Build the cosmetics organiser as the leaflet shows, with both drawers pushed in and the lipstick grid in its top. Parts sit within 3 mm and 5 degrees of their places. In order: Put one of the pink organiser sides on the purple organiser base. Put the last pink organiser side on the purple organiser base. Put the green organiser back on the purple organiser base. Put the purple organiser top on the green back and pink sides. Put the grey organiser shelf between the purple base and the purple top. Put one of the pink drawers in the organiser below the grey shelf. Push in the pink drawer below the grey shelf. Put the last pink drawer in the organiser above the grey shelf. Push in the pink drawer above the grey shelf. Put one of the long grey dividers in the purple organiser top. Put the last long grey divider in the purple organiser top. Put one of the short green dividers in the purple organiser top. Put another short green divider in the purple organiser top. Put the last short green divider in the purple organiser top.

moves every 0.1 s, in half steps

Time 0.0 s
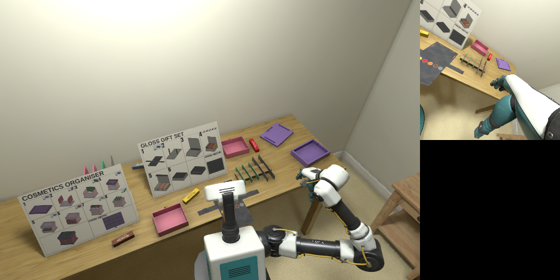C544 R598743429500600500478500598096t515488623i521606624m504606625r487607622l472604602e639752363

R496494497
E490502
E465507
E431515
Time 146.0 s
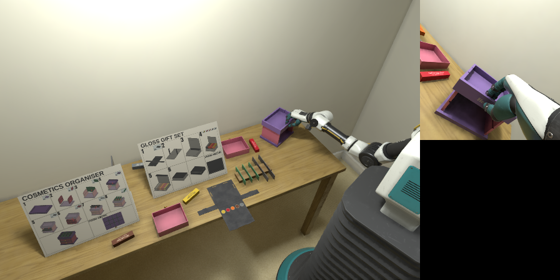C544 R614770563471591529435459563002t517538623i525555626m506555625r490543556l478542551e682733464

hold
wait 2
R502498498
hold
R500500496
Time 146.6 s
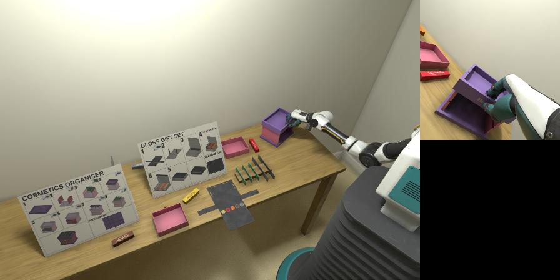C544 R614770563470591529435458563002t516538623i525555626m506555625r490543556l478542551e682733464

hold
hold
hold
R500494498
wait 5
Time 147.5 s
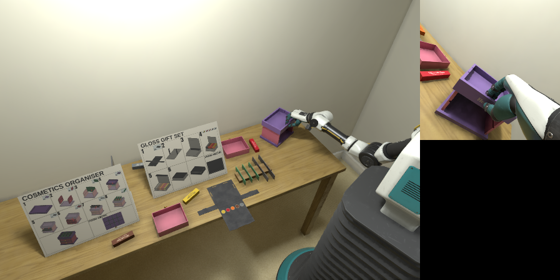C544 R614770563471591529435459563002t516538623i525555626m506555625r490543556l478542551e682733464

R500496496t503526488i496484493m499485491
Rt501508498i499495499m499495498
Rt500499500i500501500m502501500
R500498498500500500500t500497500i500503500m504503500
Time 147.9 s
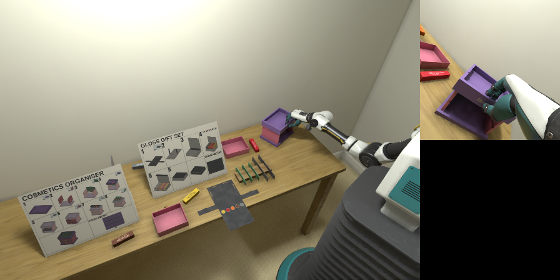C544 R614770563470591529435458563006t516536624i525557627m505557626r490543556l478542551e682733464

Rt500496499i500505499m501505499
Rt499491500i499512499m501510499r500499502l500499501
Ri498509499m501508500r500498506l501498505
R500496496t499496501i499504500m501504501r500499504l500498504
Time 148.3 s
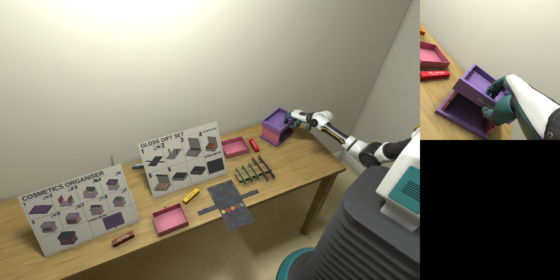C544 R614770563470591529435459563024t515527624i524567625m506566625r490541560l478540554e681733464

R500490496r501497504l501499506
R500472494t500501500r500499505
R504452496t500501500l501500504
R514432501500500498500r500501503
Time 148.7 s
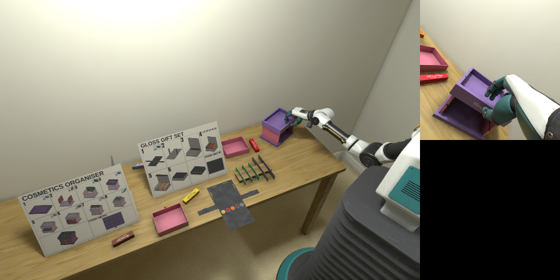C544 R614764563471591529435458563023t515528624i524566626m507566625r490540565l479539559e682733464

R530422508500498496500
R557420515498496494500r500500501
R581426518496496490500
R593428519493494488500
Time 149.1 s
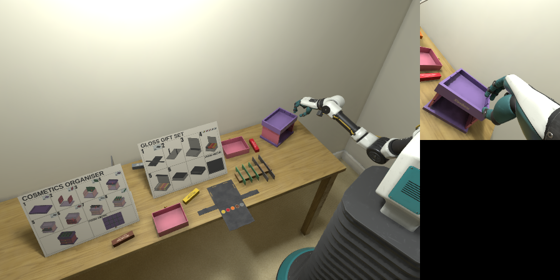C544 R627749566475593527431463563023t515528624i524566626m507566625r490540566l479539560e692731469

R597428519493494488500
R597434517493494488500
R597440515491496486500
R599446513491496484500
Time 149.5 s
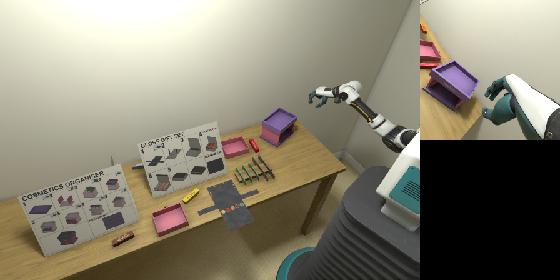C544 R648737570483596521426473562023t515528624i524566626m507566625r490540566l479539560e710722478

R601452513489496485500
R599464511489496485500
R593472509489496487500
R574482506491496488500
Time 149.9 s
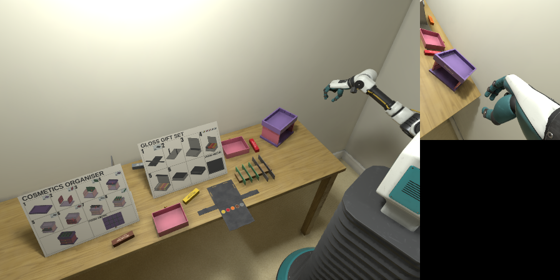C544 R668731572492599514422485561023t515528624i524566626m507566625r490540566l479539560e727708484

R548490504494498492500
R520494501
R506496498
hold
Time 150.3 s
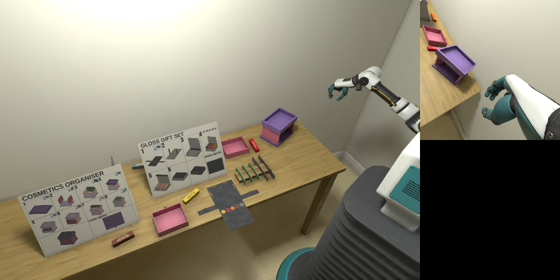C544 R673730573494599512421488561023t515528624i524566626m507566625r490540566l479539560e732704485

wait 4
R498498498
hold
hold
R498496498
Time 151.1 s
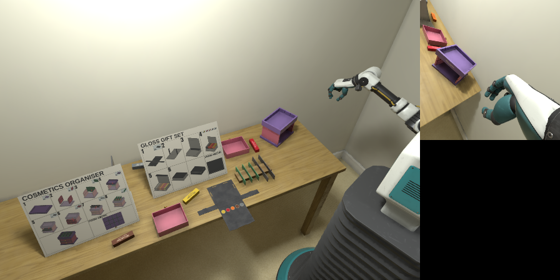C544 R673730573494599512421488561023t515528624i524566626m507566625r490540566l479539560e731704485

hold
hold
B501502502
B504508506
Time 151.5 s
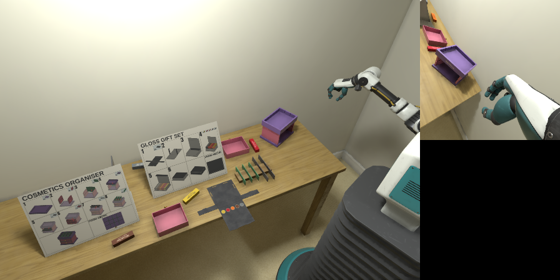C544 R672730573494599512421488560023t515528624i524566626m507566625r490540566l479539560e731704485

B509516513
B513524519
B517532525
B521540531
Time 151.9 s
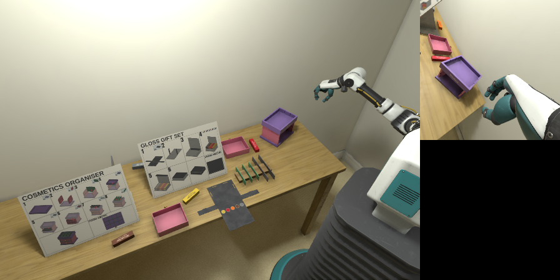C544 R653730570493599511418488556023t515528624i524566626m507566625r490540566l479539560e715705485

B523545536
B526551541
B528556545
B530560548
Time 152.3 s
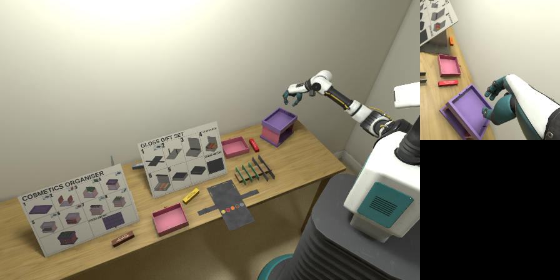C544 R602730560492599510411488545023t515528624i524566626m507566625r490540566l479539560e681704484

B531562549
B531563549
B532565551
B531563550
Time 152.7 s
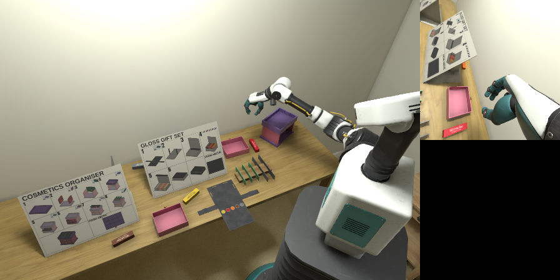C544 R548730540491599509406489531023t515528624i524566626m507566625r490540566l479539560e638704477

B531562549
B529559547
B527554544
B525549539
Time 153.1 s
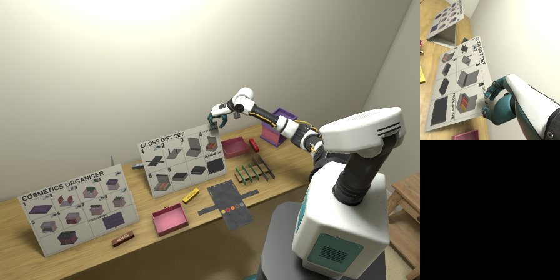C544 R502730515490599508402489518023t515528624i524566626m507566625r490540566l479539560e600704465

B522543534
B519537529
B515529524
B512522518
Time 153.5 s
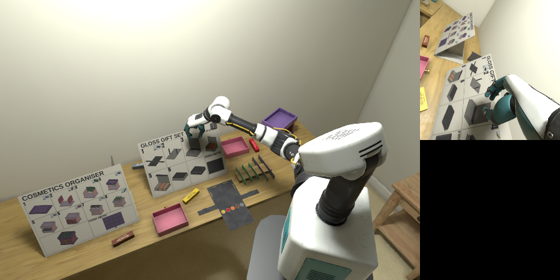C544 R479730499489599507401489511023t515528624i524566626m507566625r490540566l479539560e576704455

B507513511
B503506504
B504501503
B509500506
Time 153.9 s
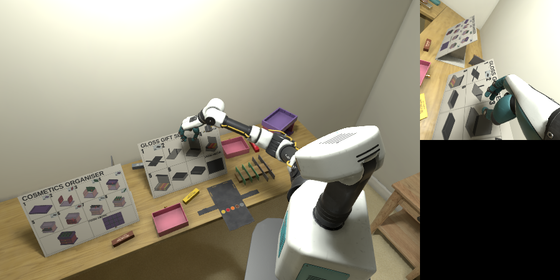C544 R473730494489599507401488508023t515528624i524566626m507566625r490540566l479539560e570704452

B515502511
B522503516
B528504521
B534505525
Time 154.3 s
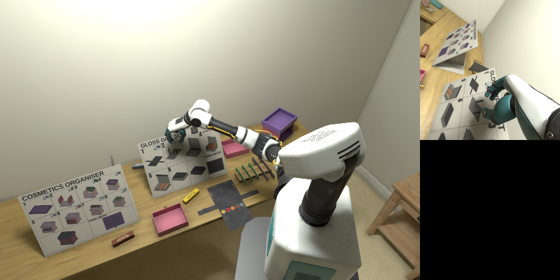C544 R454730490488599506401488503023t515528624i524566626m507566625r490540566l479539560e555705453

B538507528
B542507531
B545507534
B547508536
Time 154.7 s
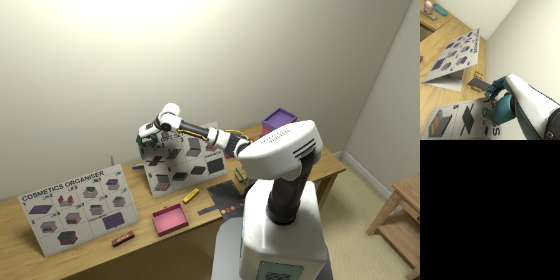C544 R426730482488599505401488495023t515528624i524566626m507566625r490540566l479539560e527704454

B548508537
B549508537
B550508537
B548508536
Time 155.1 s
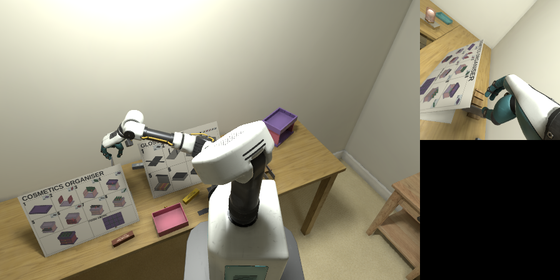C544 R385730466488599504402488483023t515528624i524566626m507566625r490540566l479539560e494704451

B546508535
B543507532
B540506529
B534505526
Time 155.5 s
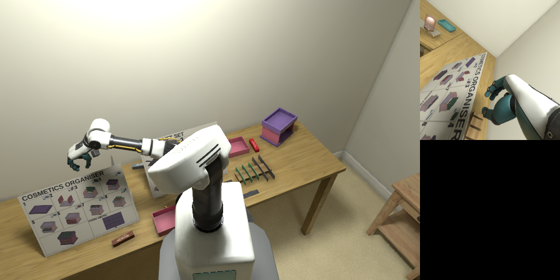C544 R355731451488599503404489474023t515528624i524566626m507566625r490540566l479539560e464704445

B529505523
B523504518
B518502513
B511501508
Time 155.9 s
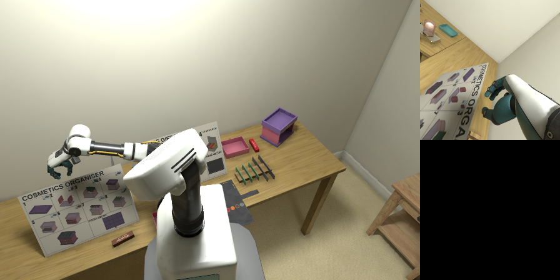C544 R341730441487599502406489469023t515528624i524566626m507566625r490540566l479539560e448704441

B504501503
hold
hold
hold
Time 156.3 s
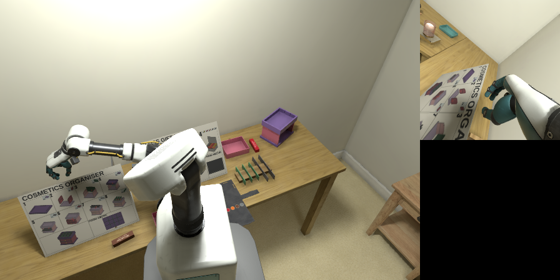C544 R341730441487599502406488469023t515528624i524566626m507566625r490540566l479539560e446704441

hold
hold
hold
hold
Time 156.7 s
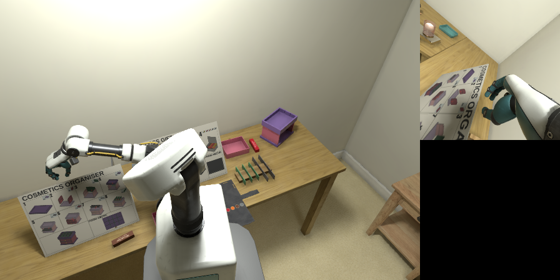C544 R340731441487599502406488469023t515528624i524566626m507566625r490540566l479539560e446704440

hold
R510504517500500497500
R518514541504500495500
R528526564506500491500
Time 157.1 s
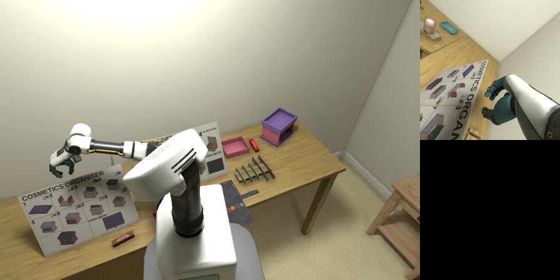C544 R342733446490599503405491469023t515528624i524566626m507566625r490540566l479539560e447703442

R536536578506500488500
R542544583505500486500
R546550581506500488500
R551554582506500488500
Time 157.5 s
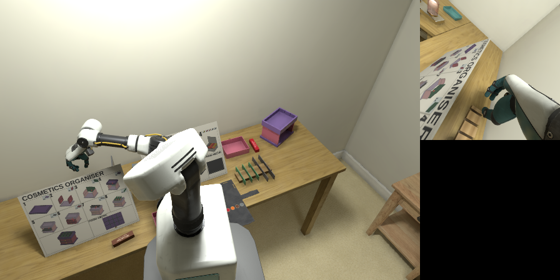C544 R350742462498600506405500468023t515528624i524566626m507566625r490540566l479539560e450698445

R554550582504500489500
R554550582506500491500
R553550578507502492500
R554550572507502492500
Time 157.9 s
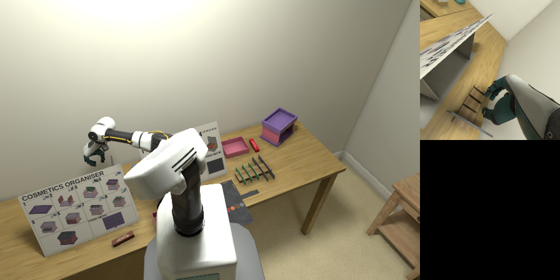C544 R361753479505599510405507469023t515528624i524566626m507566625r490540566l479539560e452696447

R552544566507502492500
R543532550505502496500
R530518530503502498500
R518506514
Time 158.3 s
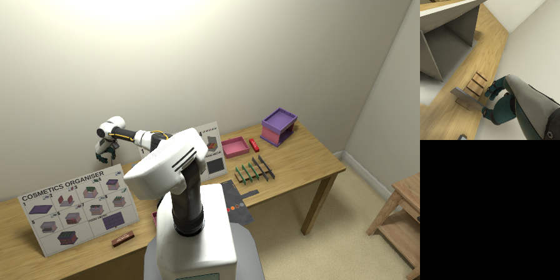C544 R370761492508599513405512471023t515528624i524566626m507566625r490540566l479539560e452696447

hold
hold
hold
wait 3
R502494493
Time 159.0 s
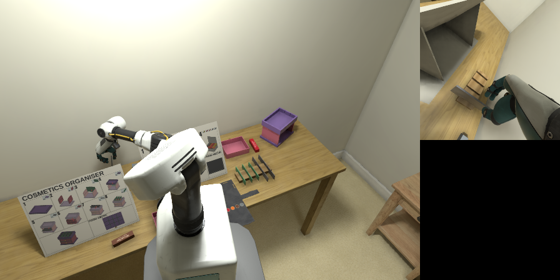C544 R370761492509599513405512471023t515528624i524566626m507566625r490540566l479539560e451696447

hold
hold
hold
R500514497501500502500
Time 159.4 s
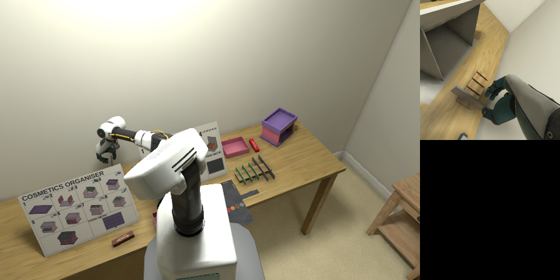C544 R370761492508599513405512471023t515528624i524566626m507566625r490540566l479539560e452696447

R495534496
R492550493
R495554494
R500546493
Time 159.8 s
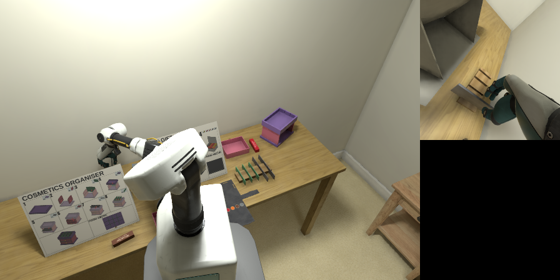C544 R369772491508599513405511471023t515528624i524566626m507566625r490540566l479539560e444701441

R502534493
R504516495
hold
hold
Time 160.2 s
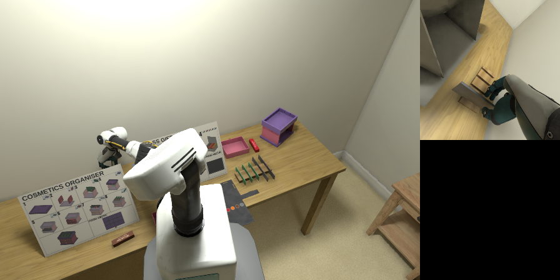C544 R368776491508599513405512471023t515528624i524566626m507566625r490540566l479539560e439701438

hold
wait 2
R505492494
hold
hold
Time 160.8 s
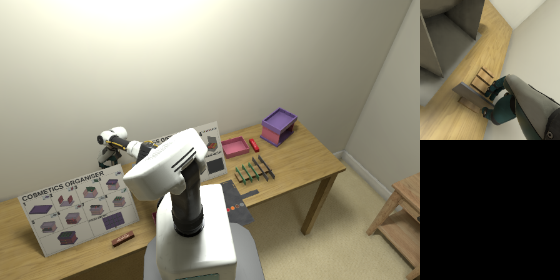C544 R368776491508599513405512471023t515528624i524566626m507566625r490540566l479539560e440702438

hold
Rt500507501i497494500m497493500
Rt501515499i497490499m497488498
Ri498489498m499487497
